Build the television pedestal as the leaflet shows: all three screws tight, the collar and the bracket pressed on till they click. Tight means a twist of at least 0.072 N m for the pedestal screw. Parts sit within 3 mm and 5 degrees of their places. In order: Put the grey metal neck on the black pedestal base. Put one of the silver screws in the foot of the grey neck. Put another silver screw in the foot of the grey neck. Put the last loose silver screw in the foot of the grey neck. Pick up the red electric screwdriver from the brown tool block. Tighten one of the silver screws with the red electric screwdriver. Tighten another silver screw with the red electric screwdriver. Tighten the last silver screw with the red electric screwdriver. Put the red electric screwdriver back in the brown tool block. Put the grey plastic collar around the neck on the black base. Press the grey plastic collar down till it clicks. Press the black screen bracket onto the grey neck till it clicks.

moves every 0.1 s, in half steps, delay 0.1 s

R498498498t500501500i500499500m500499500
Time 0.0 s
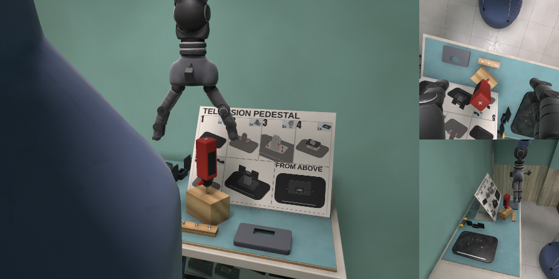C518 R491552427500600500401500514153t500408677i515590678m485590678e582441376

R505488505500496500500t500509500i500491500m500491500e501486496
R515472518500488500500t500512500i500488500m500488500e499454490
R532460536500476500500t500511500i500489500m500489500e493422483
R552460553500466500500t500509499i500490499m500490499e487402478
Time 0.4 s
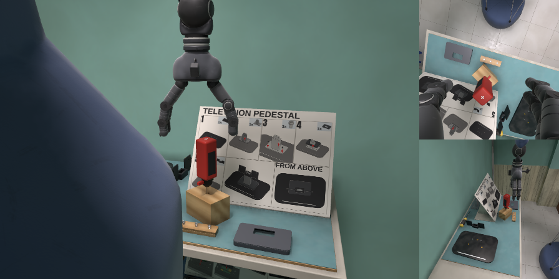C518 R495548431500600500400500504137t500420677i515578679m485578679e581432374

R565462567500460500500t500507499i500489499m500489499e485416480
R563462571502458500500t500506500i500489500m500489500e492452487
R561468574502458500500t500506500i500488500m500488500e491478497
R564474577502458500500t500507500i500488500m500488500e486486504
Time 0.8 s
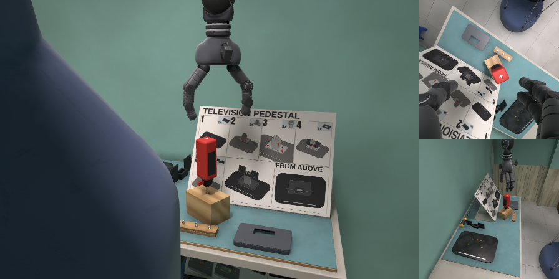C518 R509541447499600500404499474116t500428677i515566678m485566678e579418371

R564478577502458500500t500508500i500488500m500488500e487502510
R559482572502460498500t500508500i500488500m500488500e488510512
R552486563502466498500t500509500i500488500m500488500e482506515
R542490554502470498500t500509500i500488500m500488500
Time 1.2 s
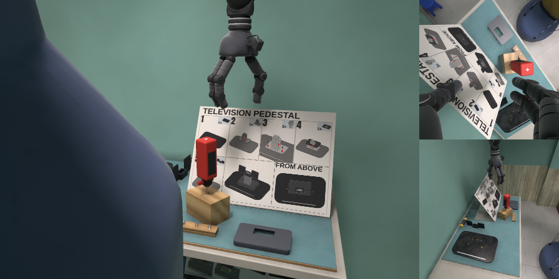C518 R522538463499600499416499446091t500437677i515551678m485551678e576418373

R537492547502472498500t500509500i500488500m500488500
R535496543502472498500t500509500i500495500m500495500
R535498545502474500500t500510500i500495500m500495500
R538500549502474500500t500511500i500496500m500496500
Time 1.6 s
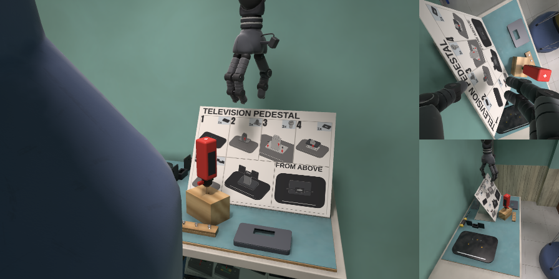C518 R531537474499600499429499430071t500448677i515542678m485542678e571418376

R536500549502472500500t500512500
R533500548502472498500t500503500i500496500m500496500e470526527
R535502545502474498500t500511498i500490498m500490498e472534528
R538506549502474498500t500503500i500498500m500498500
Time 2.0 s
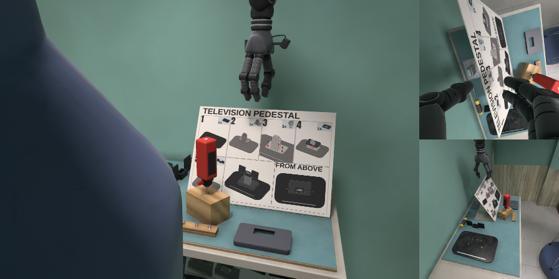C518 R540538485499600499445499417056t500458677i515536678m485536678e565422381

R537506547502474500500t500511498i500495499m500495499
R533504546502472500500t500498501i500505501m500505501
R535500543504474497500e460542532
R530500538502478498500e460548530
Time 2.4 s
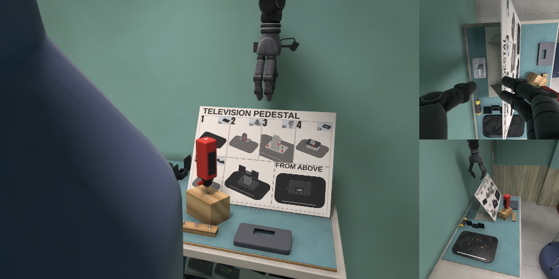C518 R548539496499600500463499407051t500462676i515536678m485536678e557427386

R524502523502486498500
R510498511
hold
hold
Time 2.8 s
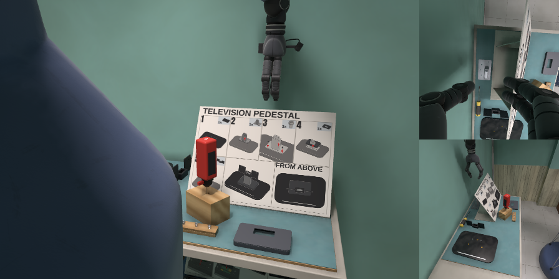C518 R552540499500600500469500405055t500460677i515537678m485537678e554430389

R497496496500500500500
hold
hold
R497498496
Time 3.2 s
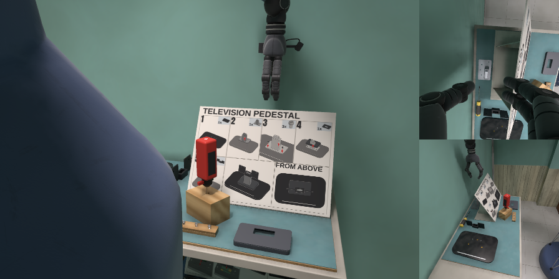C518 R552540499500600500469500405055t500460677i515537678m485537678e554430389

R499498492 B501501500
R501496490 B502502500
R502496490 B503503500
R504498489 B504504500
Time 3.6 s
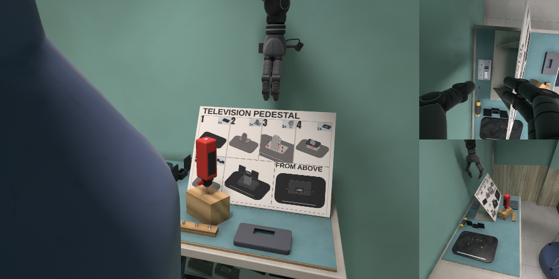C518 R552540499500600500469500405055t500460677i515537678m485537678e555429389

R506498487 B506505500
R506498483 B507505500
R507496481 B507506500
R511496478 B508507500
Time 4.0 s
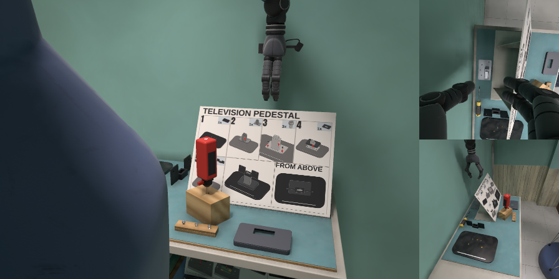C518 R552540499500600500469500405055t500460677i515537678m485537678e557428390

R511494478 B509508500
R511496476 B509509500
R513498476 B510510499
R512496474 B511510499
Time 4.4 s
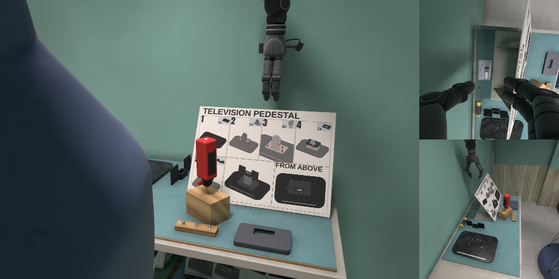C518 R552540499500600500469500405055t500460677i515537678m485537678e560426390

R514496474 B512510500
R516498471 B512510500
R516498471 B512511500
R518496471 B512511500
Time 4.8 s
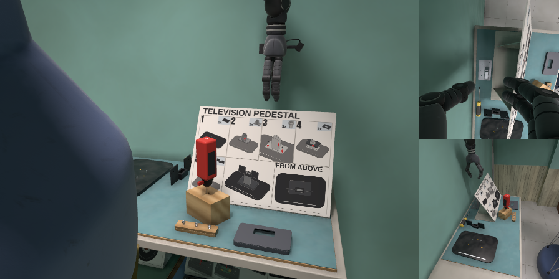C518 R552540499500600500469500405055t500460677i515537678m485537678e563425391

R514494472 B512511500
R516496469 B513511500
R516498469 B513512500
R516498473 B512511500
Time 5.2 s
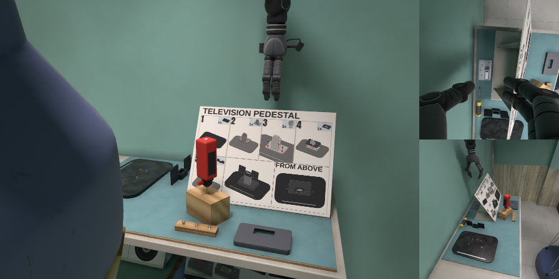C518 R552540500500600500469500405055t500460677i515537678m485537678e566423393

R514496474 B512511499
R516494471 B512511499
R516496471 B511510500
R512498474 B511509500
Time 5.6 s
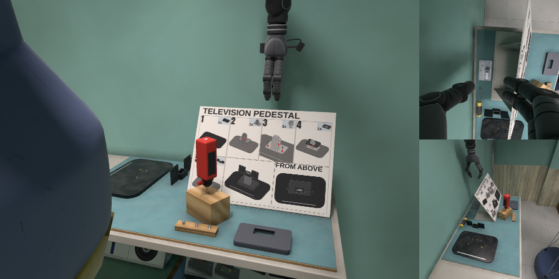C518 R552540500500600500469500405055t500460677i515537678m485537678e568422393

R513498476 B510509500
R511496478 B509509500
R509496478 B509508500
R509494480 B508507500
